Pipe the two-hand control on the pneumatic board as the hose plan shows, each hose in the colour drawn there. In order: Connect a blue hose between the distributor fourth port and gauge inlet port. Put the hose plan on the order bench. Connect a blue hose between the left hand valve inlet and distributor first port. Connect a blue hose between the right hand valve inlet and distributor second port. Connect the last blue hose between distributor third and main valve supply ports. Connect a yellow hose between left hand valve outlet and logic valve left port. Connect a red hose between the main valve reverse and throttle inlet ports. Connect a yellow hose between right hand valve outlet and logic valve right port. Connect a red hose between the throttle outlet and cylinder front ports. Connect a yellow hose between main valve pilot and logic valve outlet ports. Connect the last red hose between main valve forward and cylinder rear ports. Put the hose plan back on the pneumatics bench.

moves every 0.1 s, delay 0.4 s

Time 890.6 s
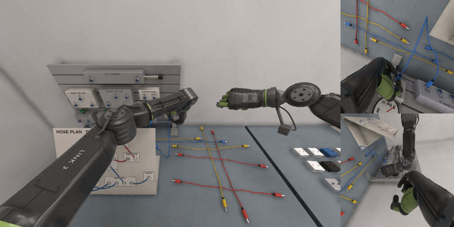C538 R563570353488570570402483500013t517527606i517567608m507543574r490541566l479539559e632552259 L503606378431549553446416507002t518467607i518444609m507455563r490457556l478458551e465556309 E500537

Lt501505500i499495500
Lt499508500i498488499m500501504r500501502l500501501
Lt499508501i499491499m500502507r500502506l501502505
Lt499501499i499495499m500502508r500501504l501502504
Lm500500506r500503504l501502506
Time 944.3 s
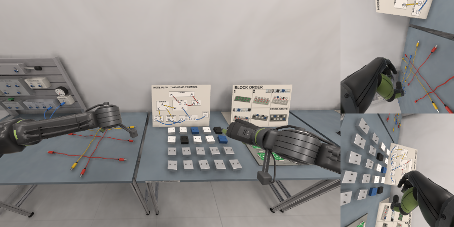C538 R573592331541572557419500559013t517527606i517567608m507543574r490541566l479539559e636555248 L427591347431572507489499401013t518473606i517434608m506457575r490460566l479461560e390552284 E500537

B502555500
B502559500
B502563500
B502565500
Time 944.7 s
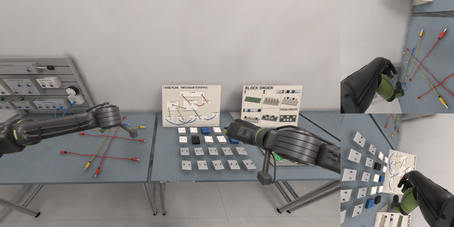C538 R573591331541571557419500558013t517527606i517567608m507543574r490541566l479539559e639555248 L428591347431572507489499401013t518473606i517434608m506457575r490460566l479461560e393552285 E500537

B503566500
B503567500
B503568500
B502568500
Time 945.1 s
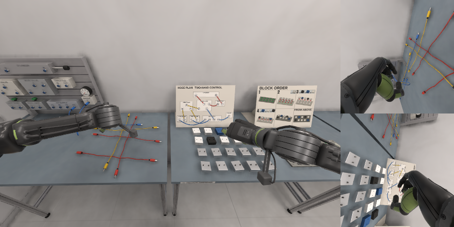C538 R573591331541571557419500559013t517527606i517567608m507543574r490541566l479539559e640555248 L427591347431572507489499401013t518473606i517434608m506457575r490460566l479461560e393552285 E500537

B502566500
B502564500
B502561500
B502558500
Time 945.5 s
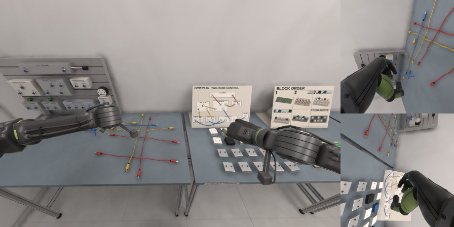C538 R574591331541571557419500559013t517527606i517567608m507543574r490541566l479539559e636555248 L428591347431572507489499401013t518473606i517434608m506457575r490460566l479461560e390552285 E500537

B502553500
B502549500
B502544500
B501538500
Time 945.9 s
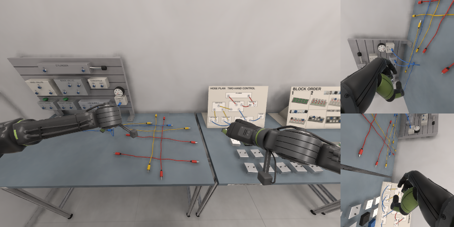C538 R574591331541571557419500559013t517527606i517567608m507543574r490541566l479539559e640555248 L428591347431572507489500401013t518473606i517434608m506457575r490460566l479461560e394552285 E500537

B501532500
B501525500
B501518500
B500511501
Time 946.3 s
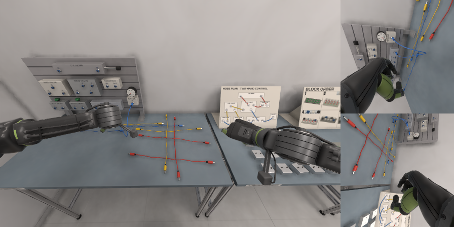C538 R574591331541571557419500559013t517527606i517567608m507543574r490541566l479539559e639555248 L428592347431572507489499401013t518473606i517434608m506457575r490460566l479461560e393552285 E500537

B500505500
B501505500
B504510500
B506518500
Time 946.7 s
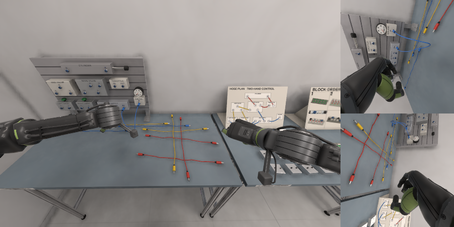C538 R574591331541571557419500559013t517527606i517567608m507543574r490541566l479539559e638555248 L428592347431572507489499401013t518473606i517434608m506457575r490460566l479461560e392552285 E500537

B508526500
B510534500
B512540500
B514545500
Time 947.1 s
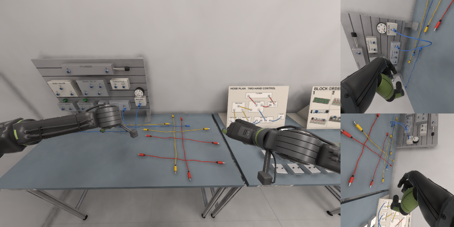C537 R573592331541571557419500559013t517527606i517567608m507543574r490541566l479539559e636555248 L427591347430572507489500401013t518473606i517434608m506457575r490460566l479461560e390552285 E500537

B516551500
B517556500
B518559500
B520563501
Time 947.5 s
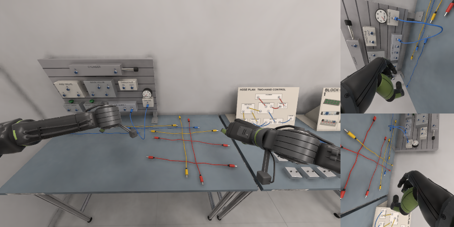C538 R573591331541571557419500558013t517527606i517567608m507543574r490541566l479539559e638555248 L427592347431572507489499401013t518473606i517434608m506457575r490460566l479461560e392553284 E500537

B521566500
B520567500
B520566500
B520566501
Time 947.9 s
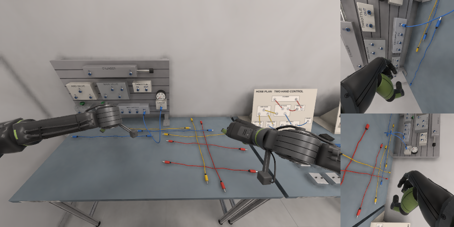C538 R573591331541571557419500559013t517527606i517567608m507543574r490541566l479539559e639555247 L428591347431572507489499401013t518473606i517434608m506457575r490460566l479461560e393552284 E500537

B520565500
B519562500
B519559500
L501499499 B518555500
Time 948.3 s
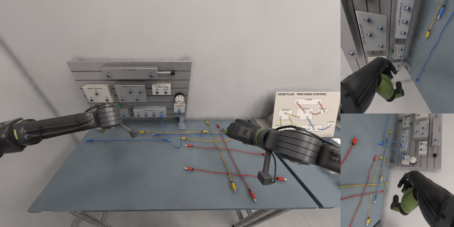C538 R574591331541571557419500559013t517527606i517567608m507543574r490541566l479539559e640555247 L428591347431572507489499401013t518473606i517434608m506457575r490460566l479461560e394552284 E500537

B516551500
B513545500
B512540500
B510532500
